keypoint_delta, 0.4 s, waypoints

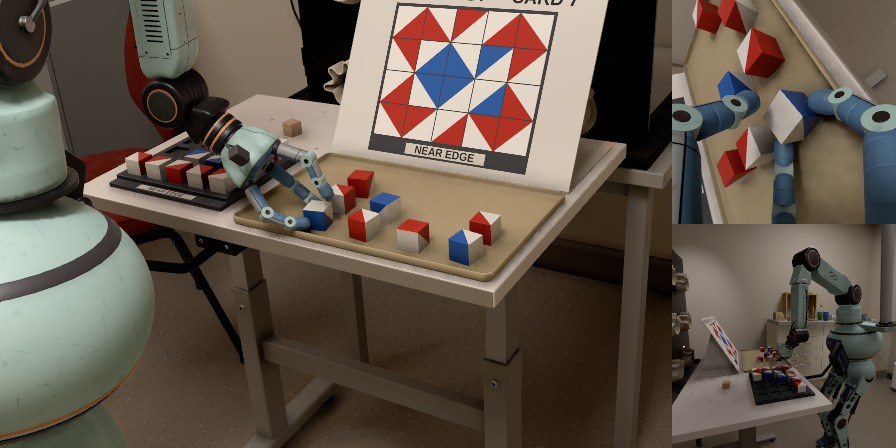R -85 556 1166, 73 61 -29, -57 79 23, 44, tips 0 -30 147, 26 15 147, -26 15 146. Base. Camera 1312, -4 45 89, 100 9 0

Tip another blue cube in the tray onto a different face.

R500500500493511503509489497t500509500i495498500m504498500 B500500500
